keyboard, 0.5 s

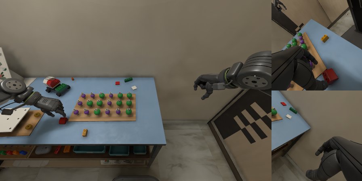R 270 322 299, 1 100 0, -17 1 98, 26, tips 13 13 105, 13 66 105, 5 37 62, -8 33 56, -18 33 50. L -392 466 275, 0 100 0, -100 0 2, 29, tips 12 -10 104, 12 -69 105, 5 -36 62, -8 -33 55, -18 -32 50. Base. Head 0 46. Camera 526, 0 72 70, 100 0 0

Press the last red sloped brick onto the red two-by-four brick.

R> x1 L> a2 f20 w1
